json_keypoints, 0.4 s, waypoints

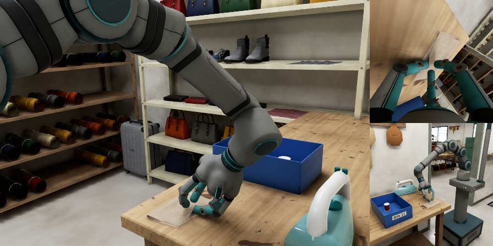R 624 95 27, 0 64 -77, 0 77 64, 17, tips 0 -19 178, 16 9 179, -16 9 179. Camera 36 -379 434, 74 62 -24, 63 -77 -4
{"arm": {"points": [624.1, 17.9, 119.0, 623.5, 80.9, 15.2, 623.5, 109.4, 39.2], "thumb": [0.0, -18.8, 178.3], "index": [15.6, 9.0, 179.0], "middle": [-16.1, 8.8, 178.7]}}

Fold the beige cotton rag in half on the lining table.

{"arm": {"points": [623.7, 2.1, 123.4, 623.5, 60.4, 15.9, 623.5, 96.8, 46.0], "thumb": [0.0, -25.2, 178.9], "index": [21.2, 12.3, 178.8], "middle": [-21.2, 11.9, 178.9]}}
